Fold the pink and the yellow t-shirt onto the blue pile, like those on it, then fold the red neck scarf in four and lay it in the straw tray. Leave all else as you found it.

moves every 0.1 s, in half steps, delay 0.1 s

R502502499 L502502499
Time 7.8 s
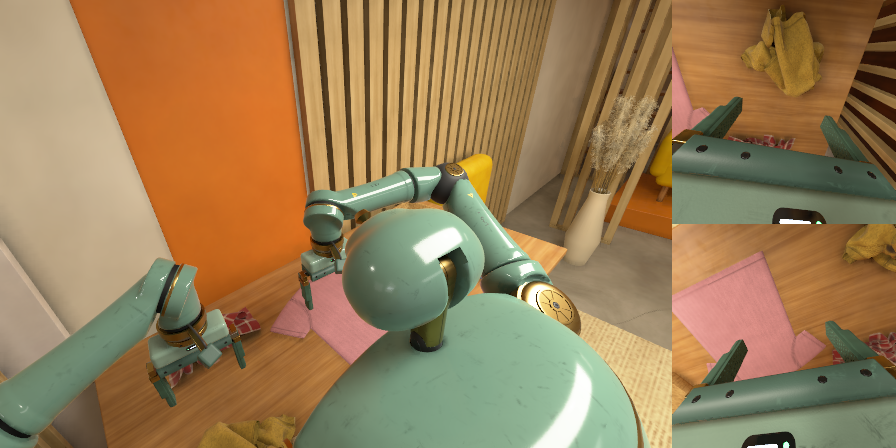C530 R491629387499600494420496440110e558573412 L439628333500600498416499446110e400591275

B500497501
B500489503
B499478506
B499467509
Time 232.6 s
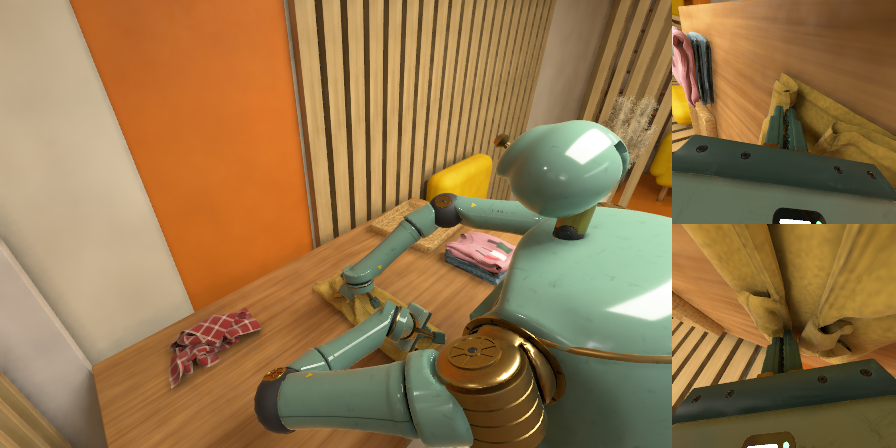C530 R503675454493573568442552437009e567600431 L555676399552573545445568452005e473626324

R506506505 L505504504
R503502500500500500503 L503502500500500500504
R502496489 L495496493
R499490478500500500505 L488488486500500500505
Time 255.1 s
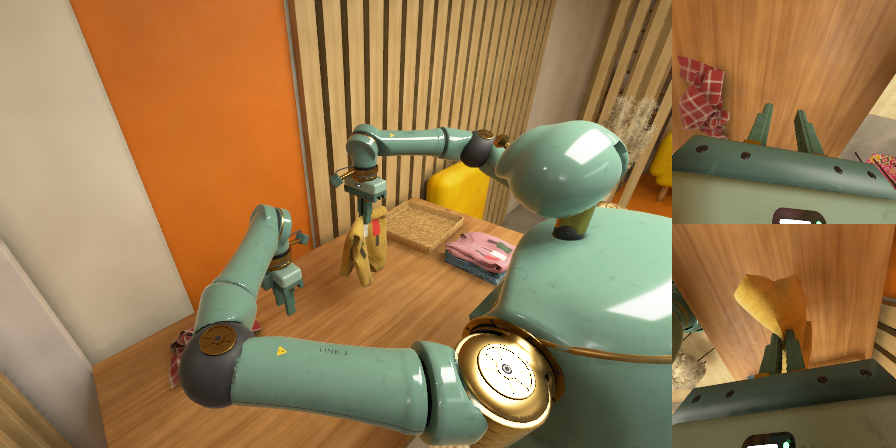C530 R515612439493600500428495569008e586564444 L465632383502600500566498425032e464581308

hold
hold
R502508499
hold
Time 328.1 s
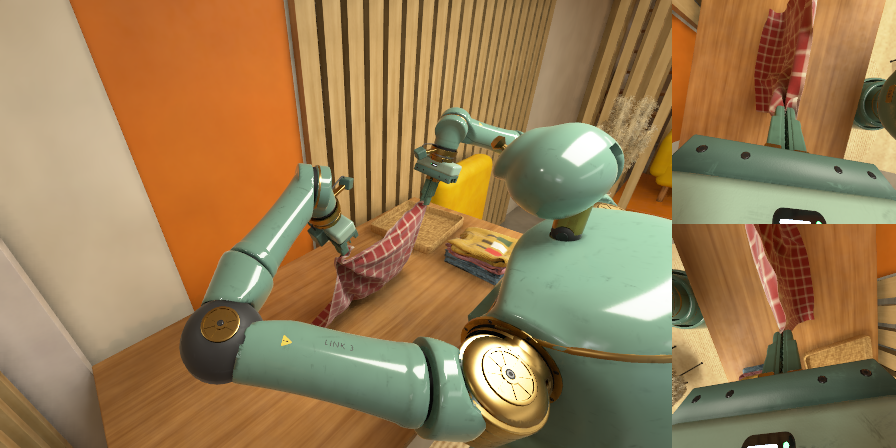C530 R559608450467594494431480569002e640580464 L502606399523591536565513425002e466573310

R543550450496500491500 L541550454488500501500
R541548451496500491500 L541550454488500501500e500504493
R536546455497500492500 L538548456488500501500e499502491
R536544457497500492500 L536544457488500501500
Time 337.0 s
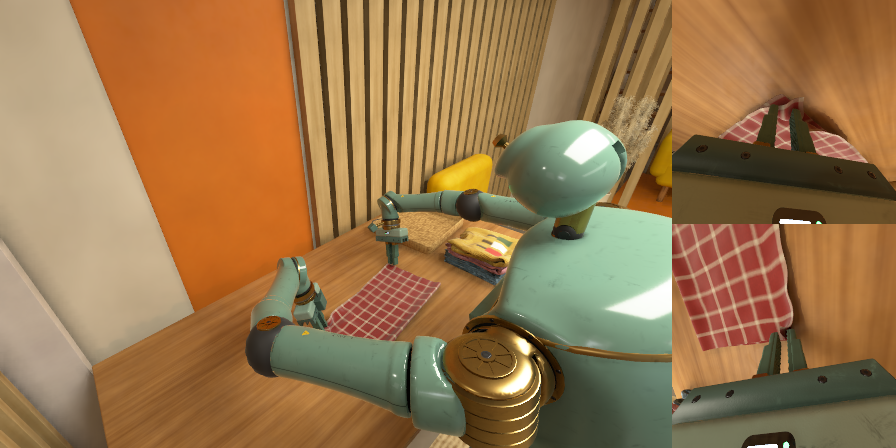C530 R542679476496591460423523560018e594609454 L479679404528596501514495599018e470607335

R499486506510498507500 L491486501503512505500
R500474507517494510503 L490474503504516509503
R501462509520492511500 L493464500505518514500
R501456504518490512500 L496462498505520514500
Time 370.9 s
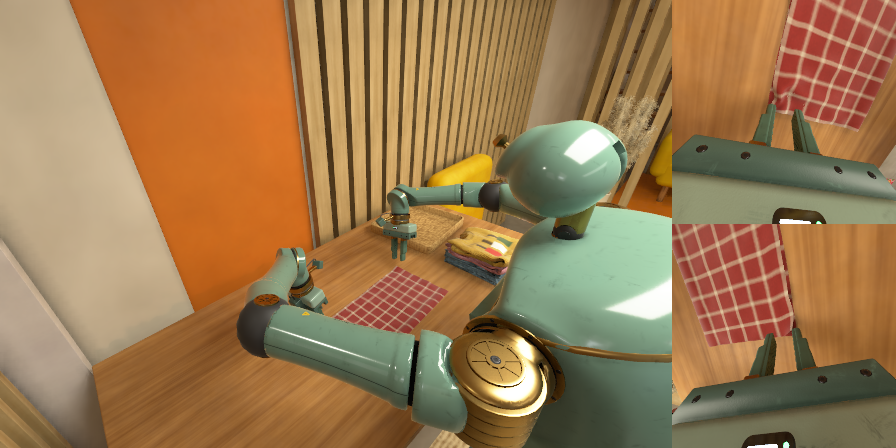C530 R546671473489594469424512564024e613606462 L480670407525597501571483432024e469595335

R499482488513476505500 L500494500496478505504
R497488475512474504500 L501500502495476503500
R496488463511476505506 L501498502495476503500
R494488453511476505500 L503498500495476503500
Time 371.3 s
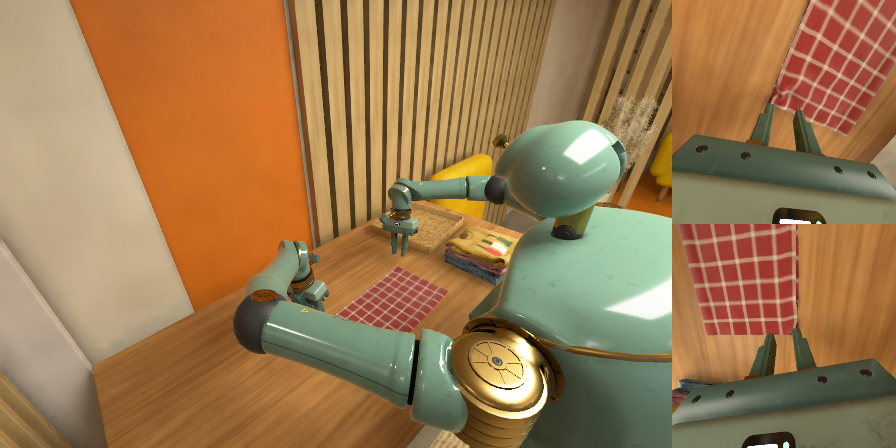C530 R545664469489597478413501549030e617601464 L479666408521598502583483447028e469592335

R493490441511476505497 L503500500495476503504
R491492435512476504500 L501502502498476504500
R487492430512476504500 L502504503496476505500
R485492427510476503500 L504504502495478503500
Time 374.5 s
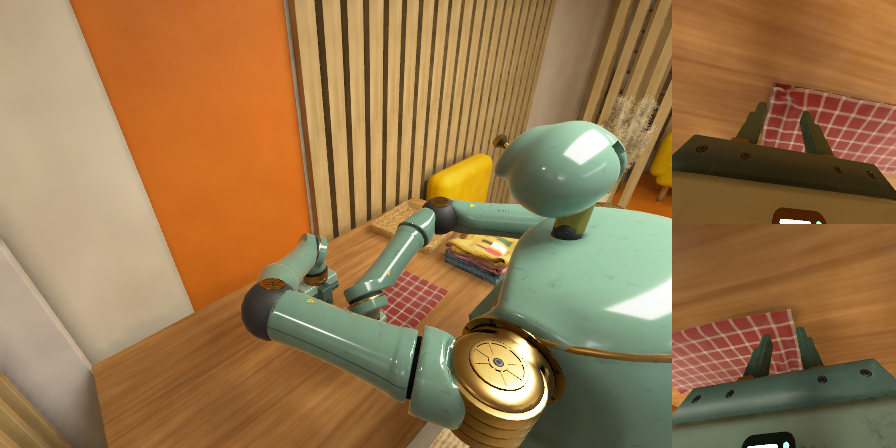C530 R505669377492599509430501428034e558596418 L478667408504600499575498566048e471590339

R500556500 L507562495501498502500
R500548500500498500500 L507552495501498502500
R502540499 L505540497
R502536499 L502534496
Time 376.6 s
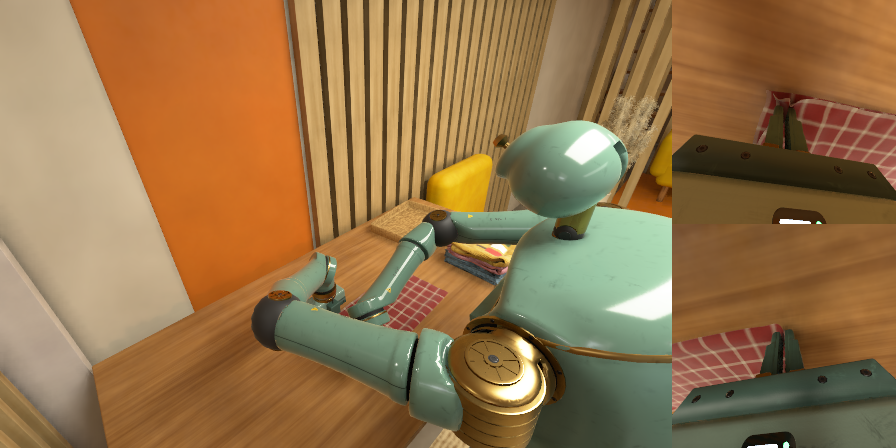C530 R507682378493599509431502427005e559605418 L482681408502600500574499567005e472599342

R506516505 L504514502
L504514502
hold
R502516503
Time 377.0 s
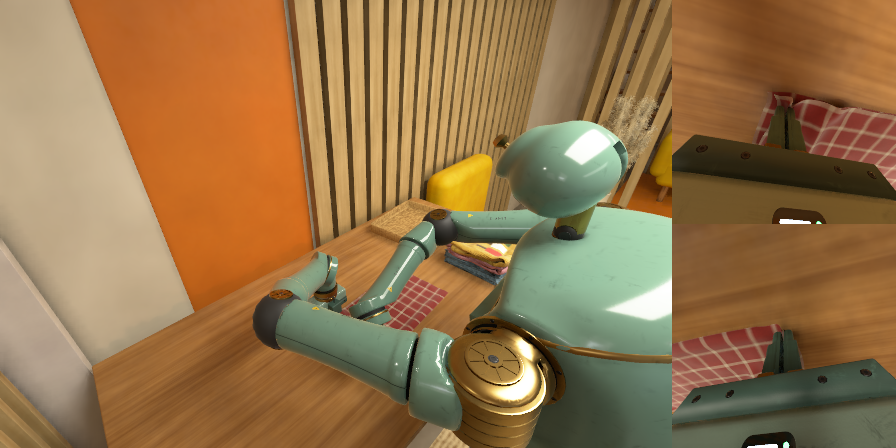C530 R507682379492599509431501427002e560605419 L483681409502600500574499567002e473599343

hold
hold
R505500504497500502500 L504498502497500502500
R506484505495498506500 L505480504495500503500
R505474504493498507500 L506470505495500503500
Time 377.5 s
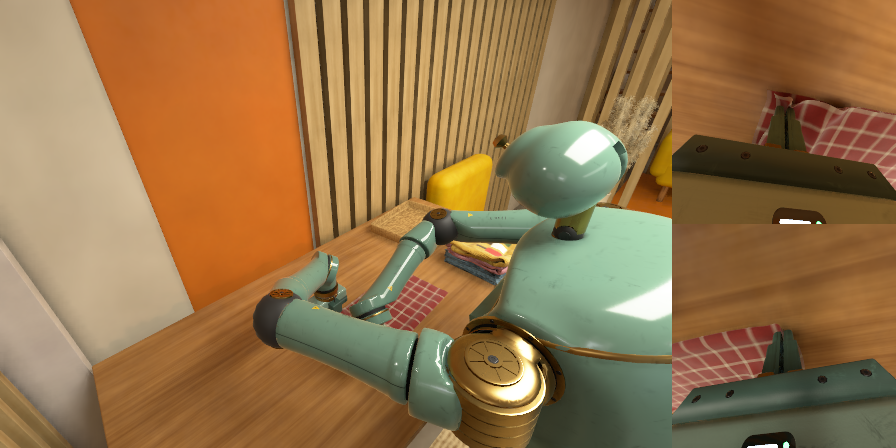C530 R508681380491599507431499427002e561603422 L484680409501600499574500567002e473597344

R504474502493498507500 L508474501495502503500
R503488500 L503488500
R503504500 L500502500498500501500
L500508500
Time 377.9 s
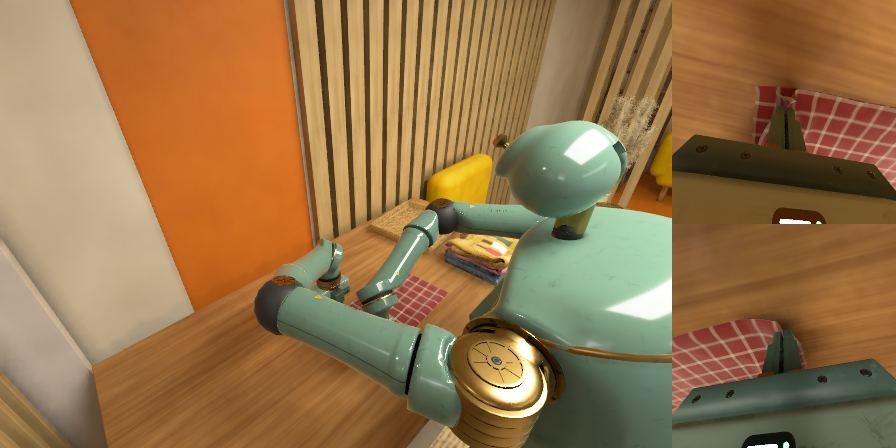C530 R508675380487599503432493427002e563601426 L484674410499600496574504567002e474594345

hold
hold
L506518505503500500500
L513526511
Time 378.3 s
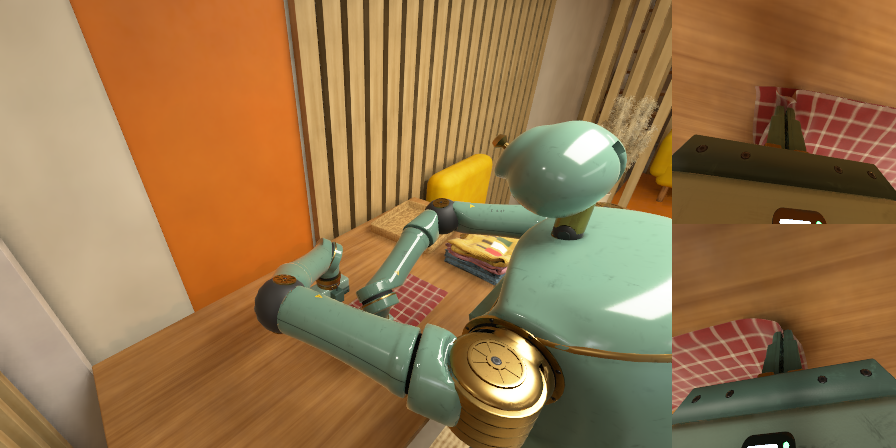C530 R508675380487599504432494427002e563601426 L485674410499600496574503567002e474594346

L513528511504500499500
L510526510504500499500
L506524505504500499500
L506522505504500499500
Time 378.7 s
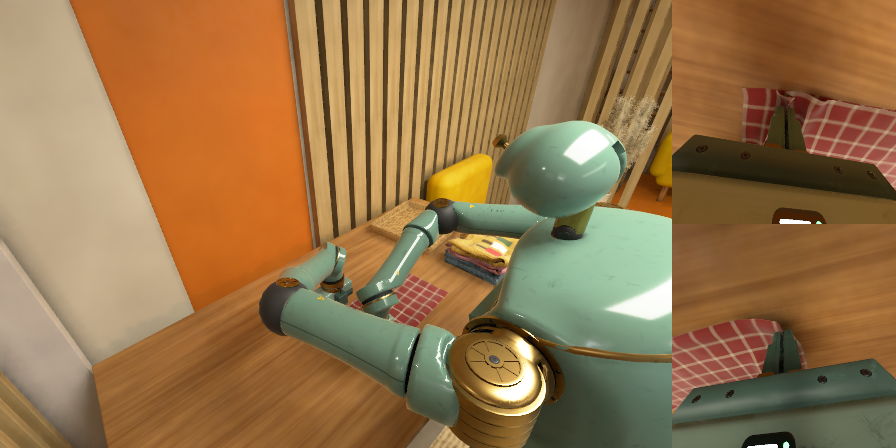C530 R508675380487599504432494427002e563601426 L487678413499600499574502567002e475597347

L505518504504500499500
L501516502504500499514
L497516500503500498508
L496514498502500499511
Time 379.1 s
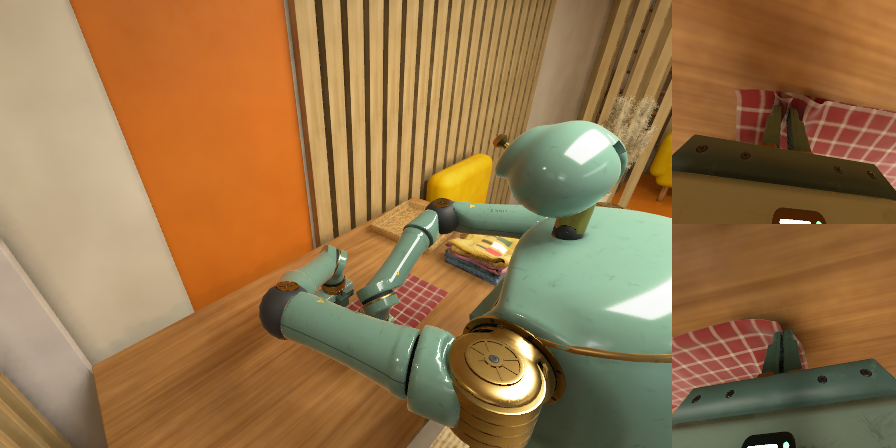C530 R508675380487599504432494427002e563601426 L487680413500600502574498567016e474599346

L498508497502500499500
R500508500 L497506495502500499511
L493508493502500499500
L489506491503500498511
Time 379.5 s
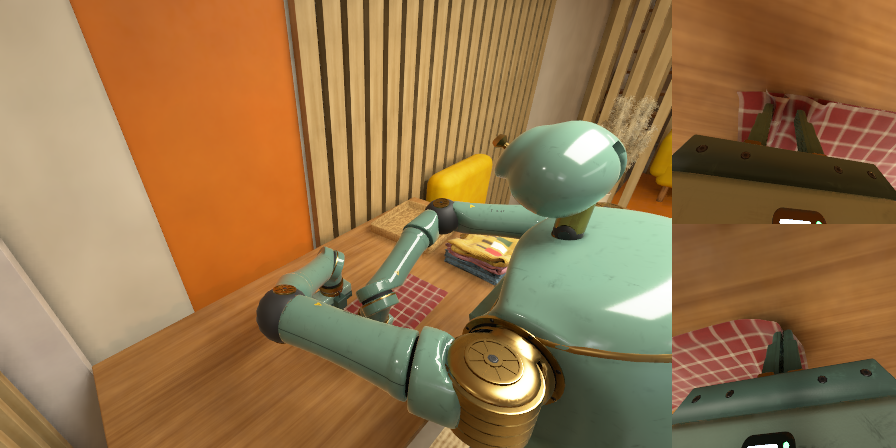C530 R508675380487599503432494427002e563601426 L486679412501600503574497567031e473599344

L487506489
L487504489500500497500
L493506493
L498508497
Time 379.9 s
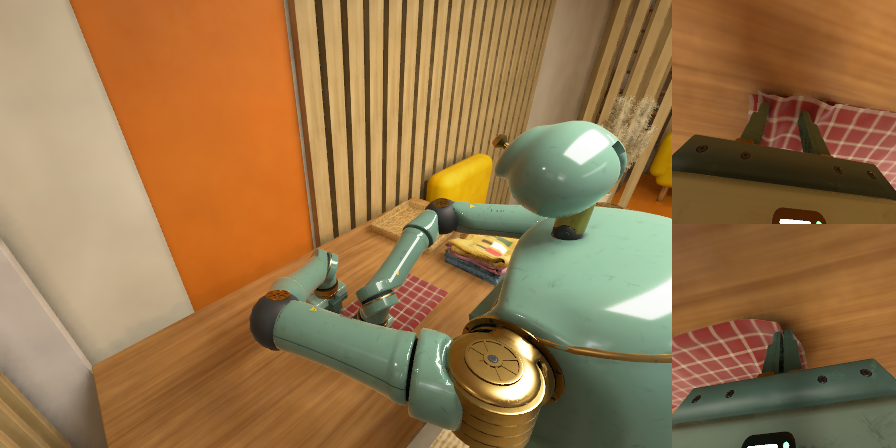C530 R508675380487599504432494427002e563601426 L484679411503600504574495567042e472599341

hold
hold
L497506492500500500504
L492502486500500500508
L491502484
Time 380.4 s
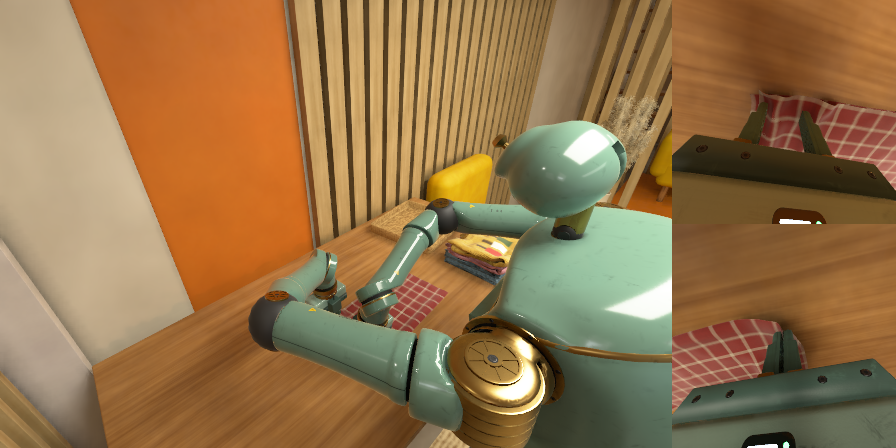C530 R508675380487599503432494427002e563601426 L483678410503600504574495567046e471598340

L494506487502500499500
L494512492
L495516493
L499520496
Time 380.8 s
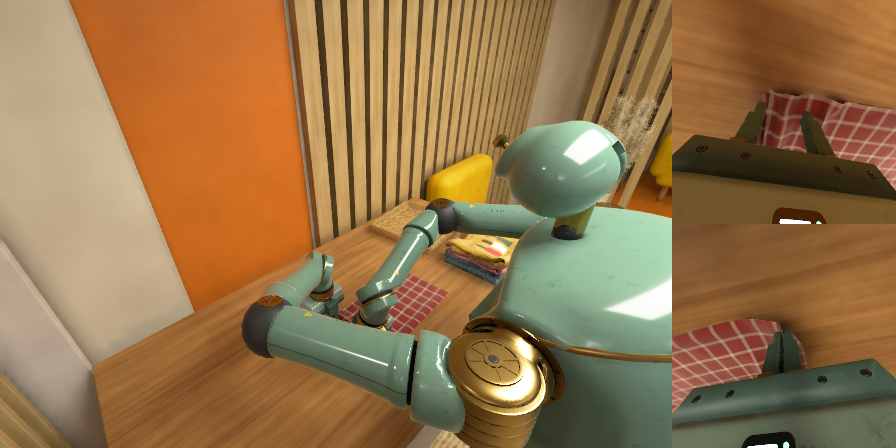C530 R508675380487599504432494427002e563601426 L481678407503600505574494567050e470598337

L500520497
L499520498
L500520500
L503518500
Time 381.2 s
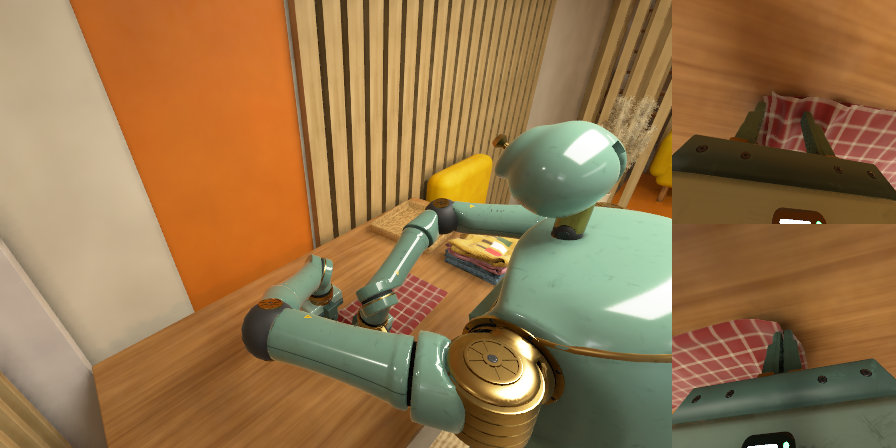C530 R508675380487599504432494427002e563601426 L481680407503600505574494567050e470599337

L502518499
L500516500
hold
hold
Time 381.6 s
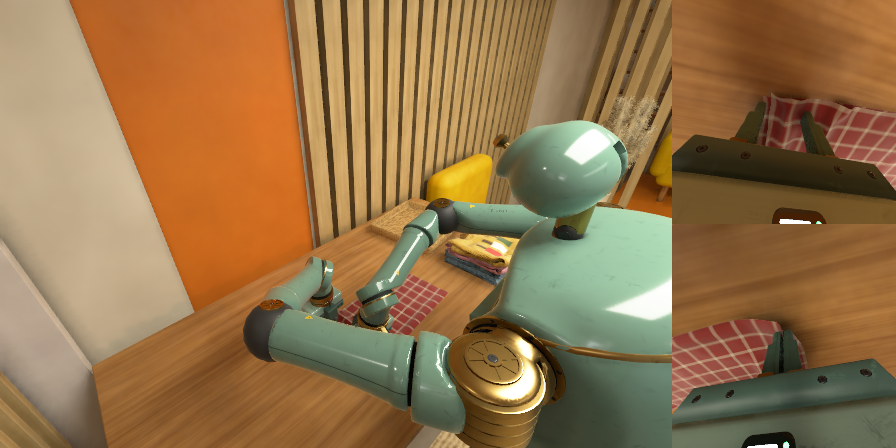C530 R508675380487599504432494427002e563601426 L481681407503600505574494567050e470600337

L503516500502500499493
L505516504502500499490
L506516505502500499494
L508516504502500499492
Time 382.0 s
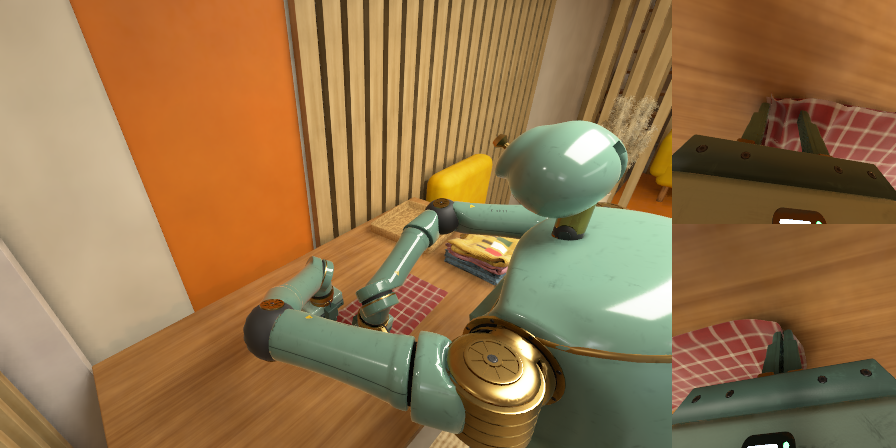C530 R508675380487599504432494427002e563601426 L481681407503600505574494567041e470600338

L507516503
L507516503500500497494
L507516503
L507516503
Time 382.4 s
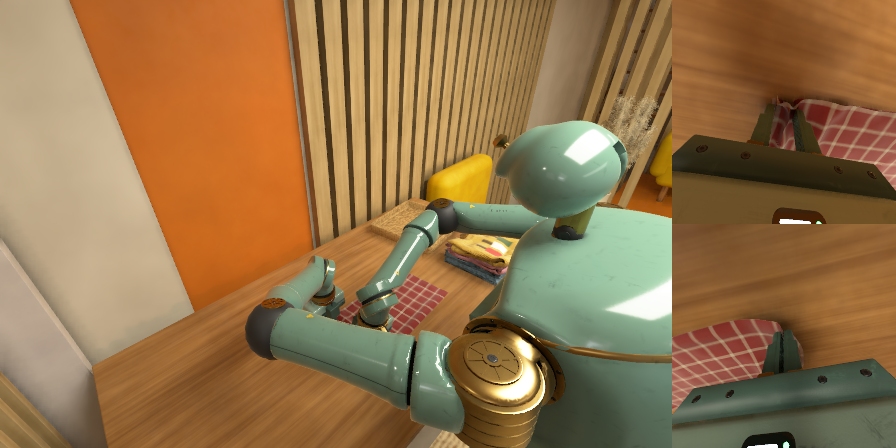C530 R508675380487599504432494427002e563601426 L482681408504600505574494567027e471600339

L506516501502500499500
hold
L502516499
L502516499500500497504
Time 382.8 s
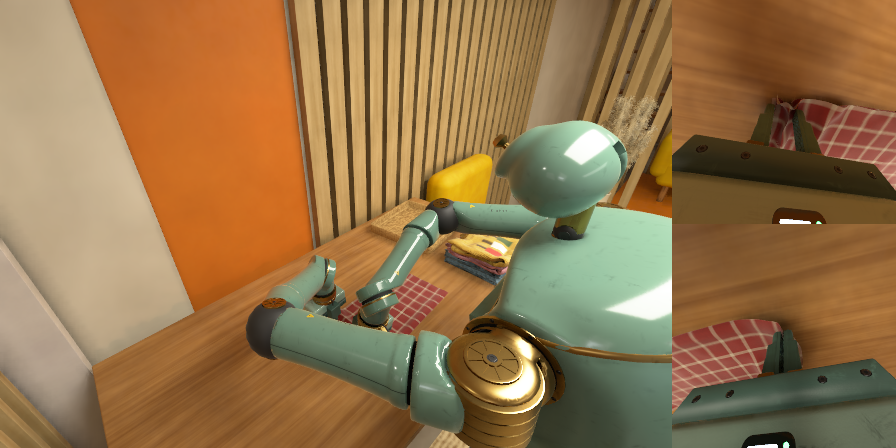C530 R508675380487599504432494427002e563601426 L483681408504600506574493567027e471600339

hold
L502516499500500500497
hold
hold
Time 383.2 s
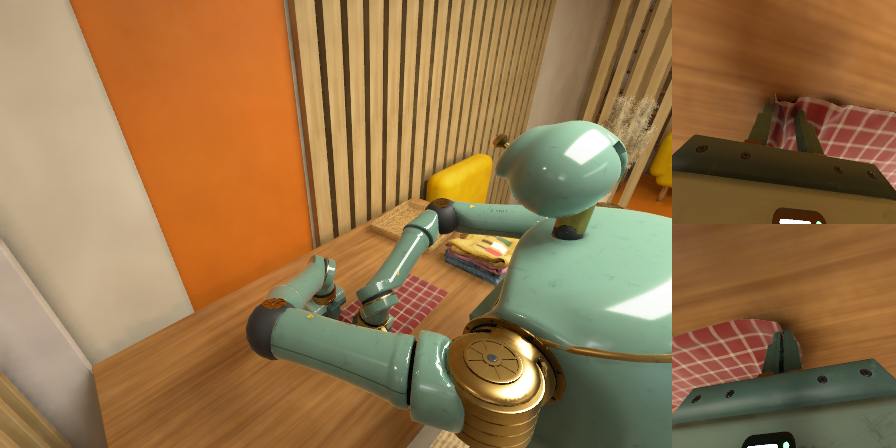C530 R508675380487599504432494427002e563601426 L483681409504600506574493567031e471600339

hold
L503516500500500497495
L506516501500500497490
L507516503502500499500
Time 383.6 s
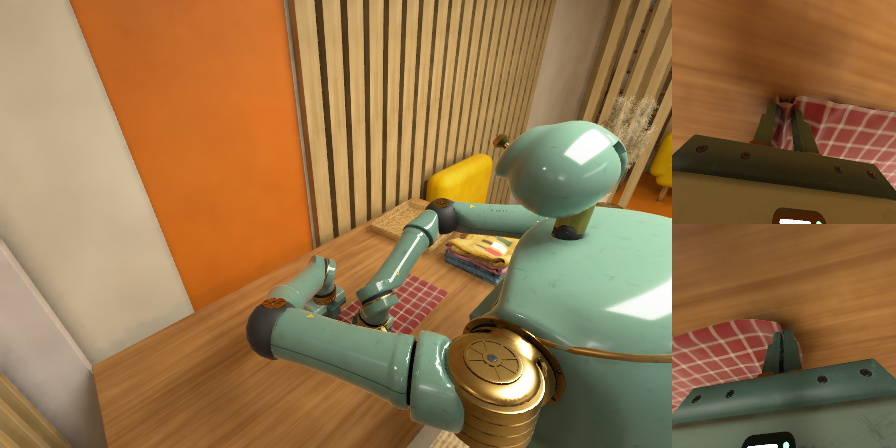C530 R508675380487599504432494427002e563601426 L483681409505600506574493567018e471601339

L507516503502500499493
L507516503
L505516504502500496497
L505516504
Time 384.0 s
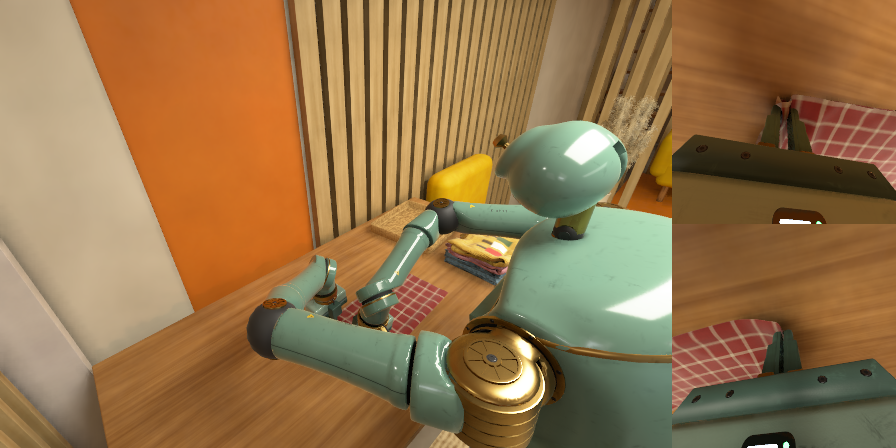C530 R508675380487599504432494427002e563601426 L484681409505600507574492567012e471601339

L504516502502500499497
L504516502
L504516502500500500500
L504514502498500501500
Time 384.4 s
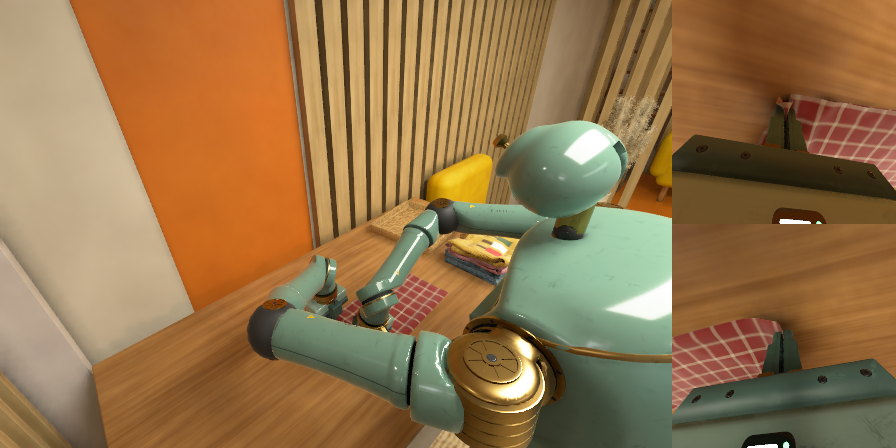C530 R508675380487599504432494427002e563601426 L485681410506600508574490567004e471601339

L504514502
hold
hold
hold
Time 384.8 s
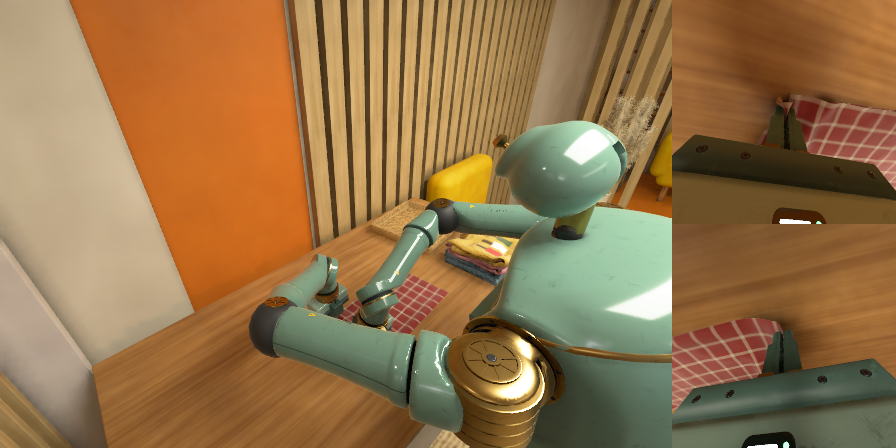C530 R508675380487599504432494427002e563601426 L485681411505600507574492567003e471601340

L500502497498500501500
L499492496495500503500
L498484497496500505500e501472509
L498484497496500505500
L498482497496500505500
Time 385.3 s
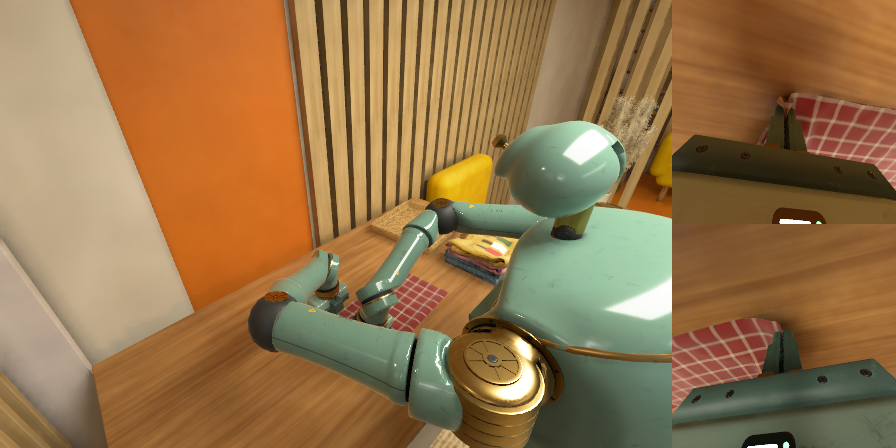C530 R508675380487599504432494427002e563601426 L485677410502600504574495567003e471596341

L499484496495500503500
L500494497
hold
L500508500
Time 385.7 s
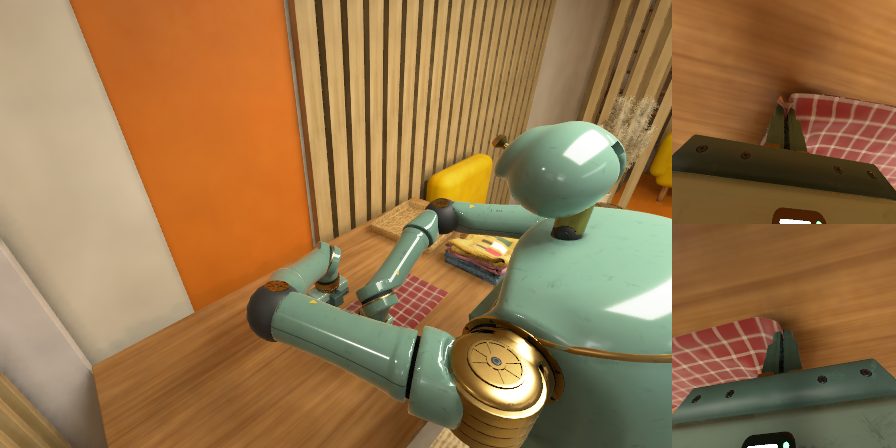C530 R508675380487599504432494427002e563601426 L484673409500600502574499567003e472594342

hold
hold
R508492504497500502500 L506492505498500504500
R513476511496498505500 L510476510495500506500
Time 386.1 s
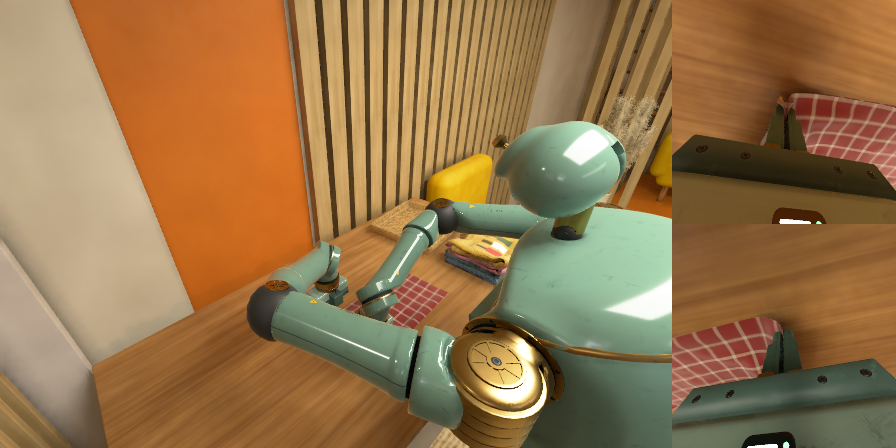C530 R509674380486599503432492427002e563600427 L484672410499600501574500567003e472592342

R516472516496498505500e519486531 L512472514493498507500
R516474516497498502500 L512474514495498506500
R516476516497498502500 L511476512495498506500
R516478516496496505500 L514478512493498507500
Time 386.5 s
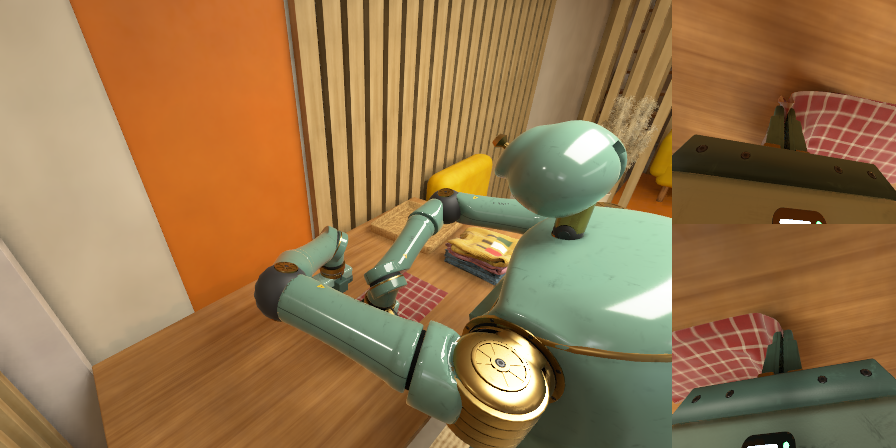C530 R511666384483599500434489426002e567598432 L487664412495600497573506568003e475588346

R517482517495498506500 L515482514493500507500
R519484521495498506500 L515484514493500507500
R522486521495498506500 L515486514495500506500
R522486521493498505500 L518488514495500506500
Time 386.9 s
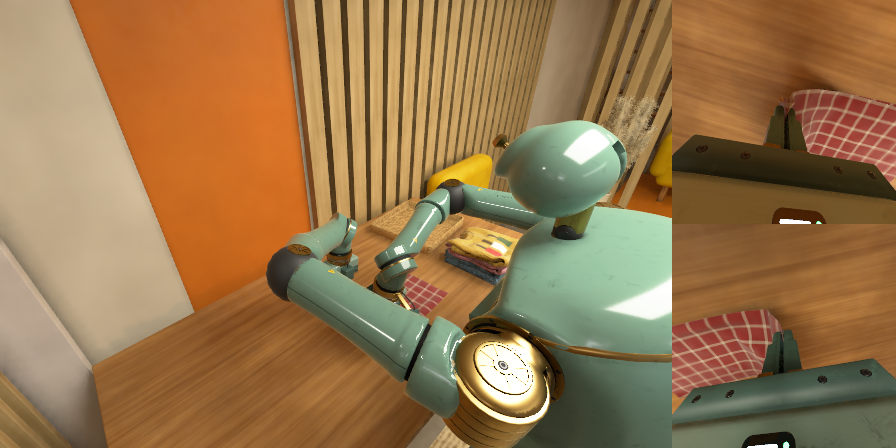C530 R516660388478597495436482425002e574594442 L490658416489599492572514568003e480582354

R524488520493500505500 L522488517496500508500
R524492520495500506500 L522490517495500506500
R514498512 L511498509495500503500
L504506502
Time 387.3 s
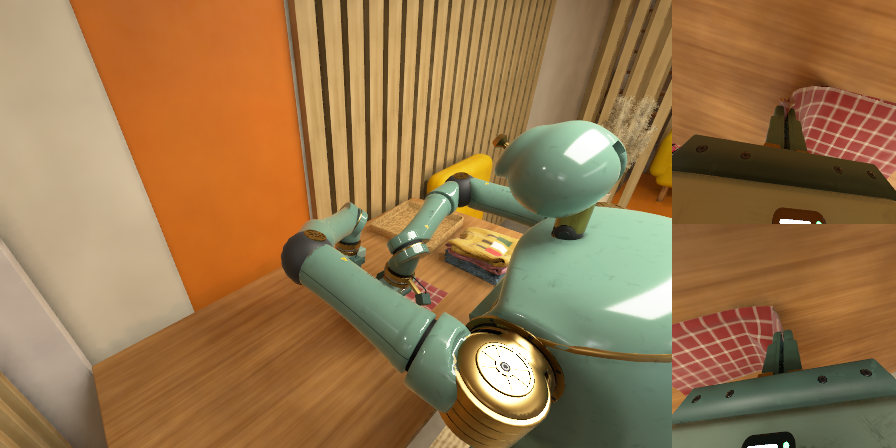C530 R520656392474596492437477426002e580593447 L494654419485598488572519567003e485580358

hold
R502510499
hold
hold
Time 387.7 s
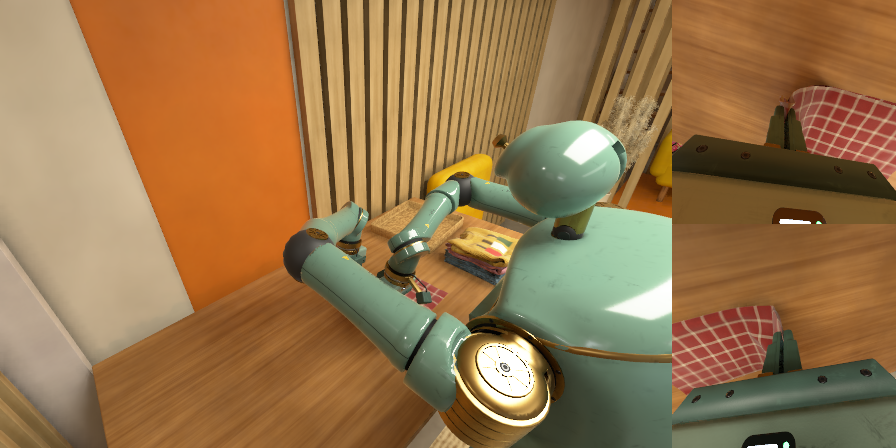C530 R520656392474596492437477426002e581593448 L494654419485598488571520567003e486580359

hold
B500494500
B501483500
B501470500
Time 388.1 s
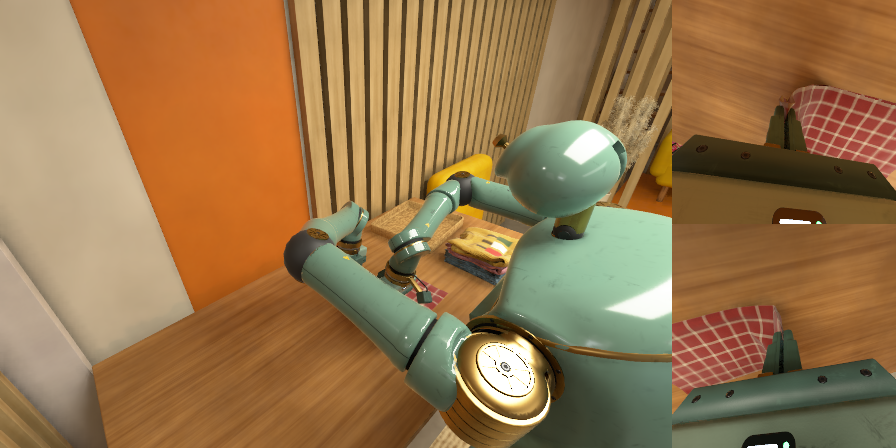C530 R521656393475596492437477425002e582593449 L494654420485598488571519567003e486580360

B501459500
R503508500 B502450500
B502446500
B502445500
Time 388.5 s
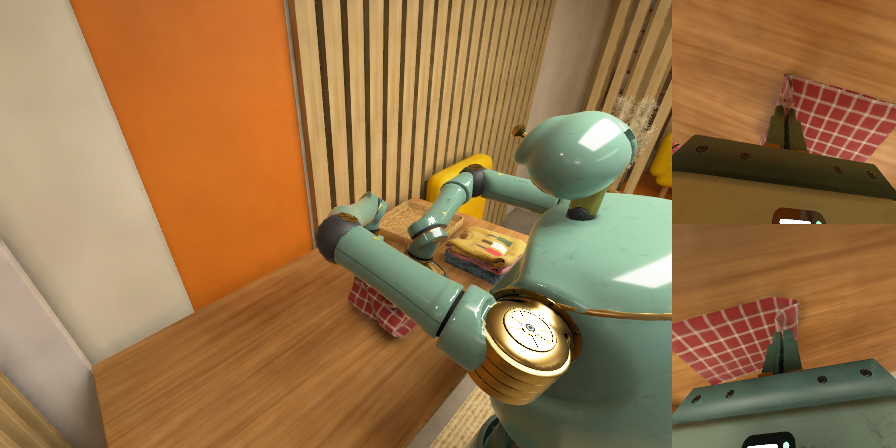C530 R535656407474596492437477426002e594593461 L509654434485598488572520567003e499580372

B502446500
B501454500
B501464500
B501475500
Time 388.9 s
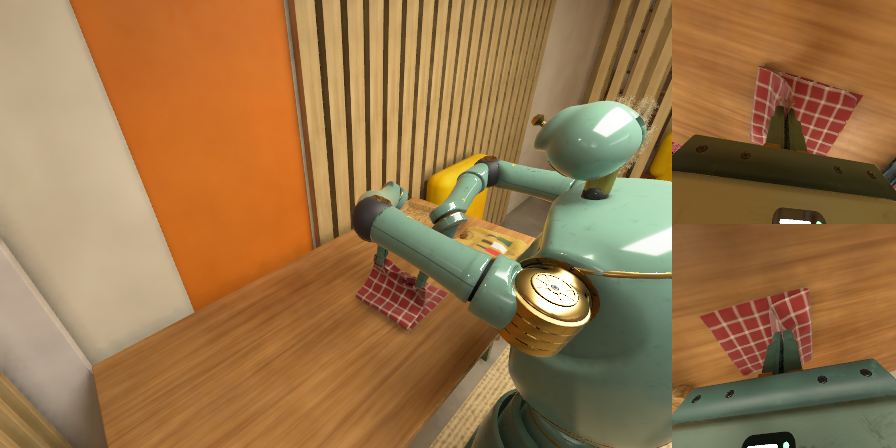C530 R551656423474596491437476426002e611593477 L525654450485598487572520567003e515580388

B500489500
hold
hold
hold
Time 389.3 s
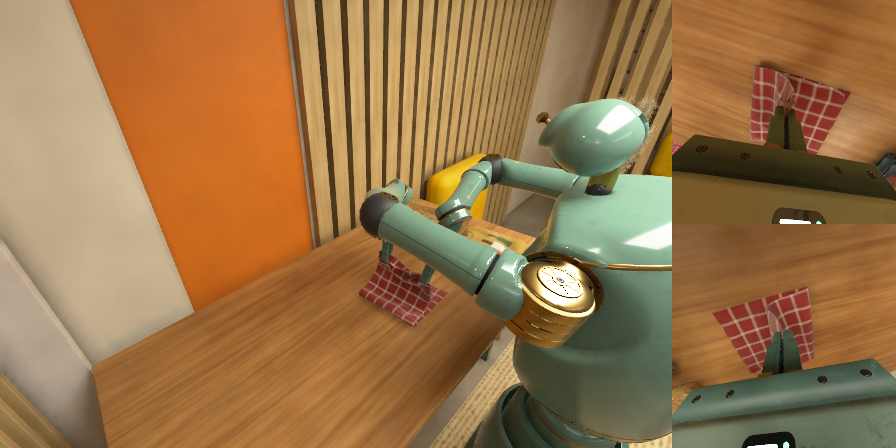C530 R554656425474596492437477425002e615593481 L528654452485598488571519567003e520580393

hold
hold
hold
hold
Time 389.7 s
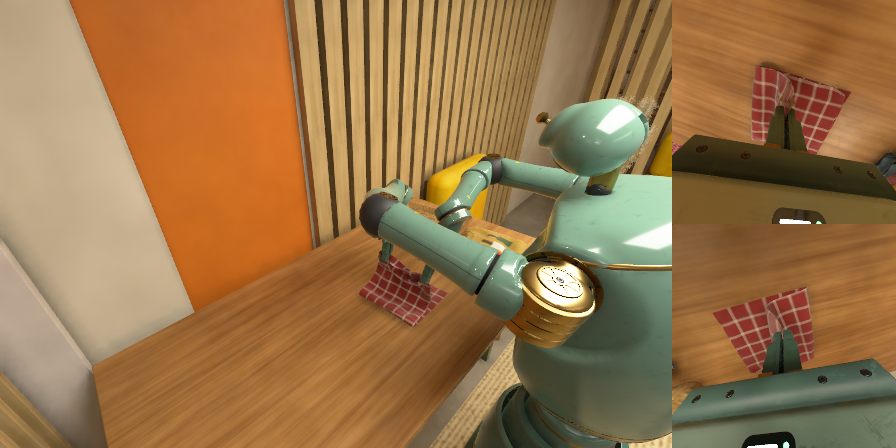C530 R554656426474596492437477426002e615593481 L528654452485598488572520567003e520580393

hold
R502502499 L502502499
hold
hold
hold
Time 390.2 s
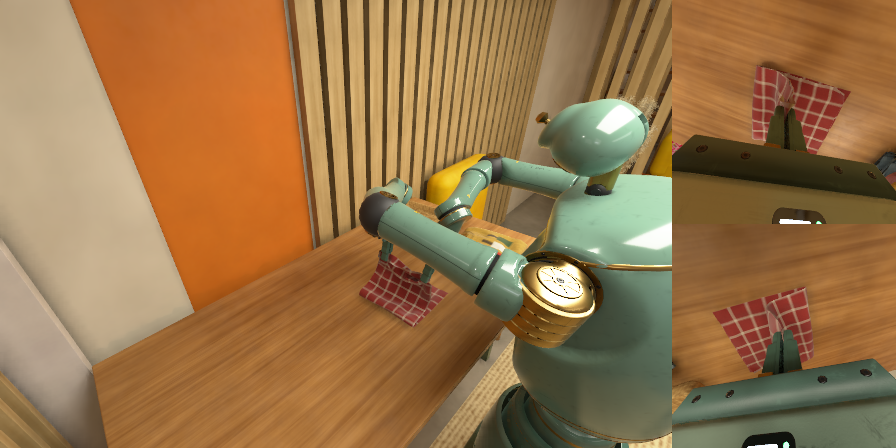C530 R554655426474596492437477426002e615592481 L528653452485598488572520567003e520579392

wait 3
L500508500
R504512502 L501510502
R519524516498498504500 L513522511496498505500
R534538530494496509500 L522536521494498509500
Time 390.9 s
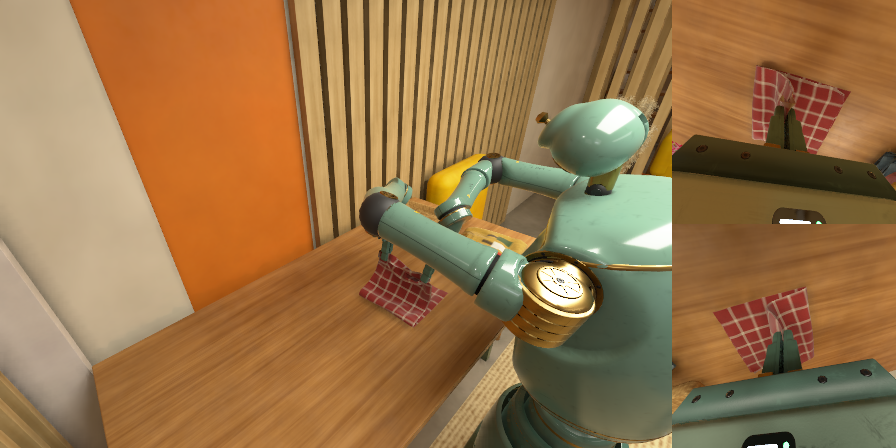C530 R555655426474596492437477426002e616593481 L528653453485598488572520567003e520579393

R539544538493494510500 L527542525493498510500
R536542533494494509500 L523542523491498511500
R531542527494496509500 L517542517492498513500
R525540521495496511500 L516540516494498512500
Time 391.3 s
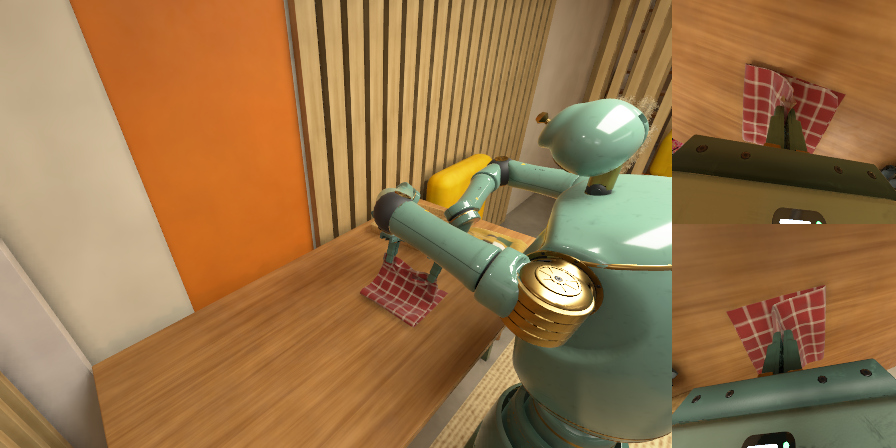C530 R562663434467593486443468424002e632601491 L533661458477595480568530567003e532585404

R520540518496496508500 L513538515494498509500
R518538514496498505500 L514538512495500506500
R516538513496500505500 L513536511496500505500
R517536510496500505500 L511536509496500505500
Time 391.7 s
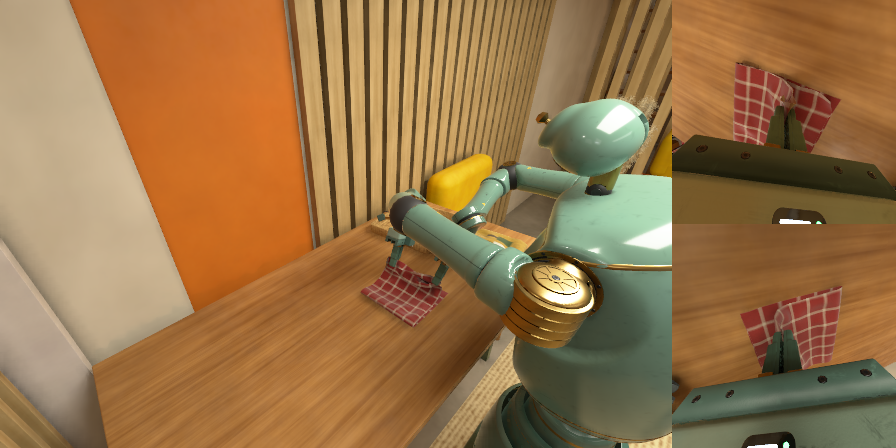C530 R567670438463591482446463424002e641606494 L536667461471593475565538566003e541592409

R514536510495498503500 L509536509496500508500
R511536509497498502500 L507536507496500508500
R507536507498500504500 L506534505495500506500e531538510
R503532505496500505500 L502530503496500505500
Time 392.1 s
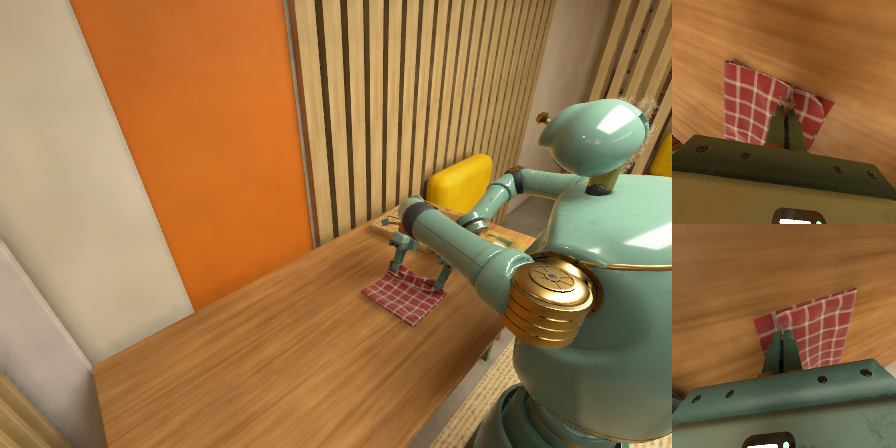C530 R569675440461590479448460425002e645609495 L537673463467590472563543565003e547597412

L501522502498500504500
R502512499
hold
hold
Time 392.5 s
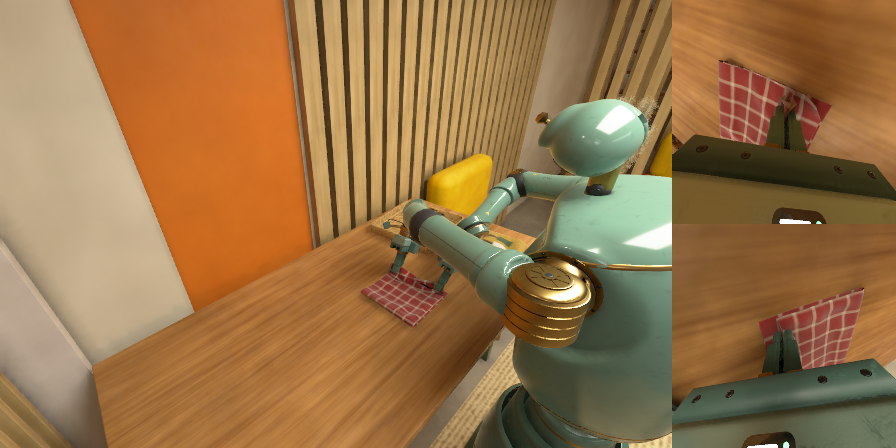C530 R570678440459588477449457426002e648612495 L538675463465589470562546564003e551601413

R500510500500500500514 L502512499502502499504
R500510500502500499507 L503514500503502498508
R500510500 L503514500
R503510500 L504514502500500497505
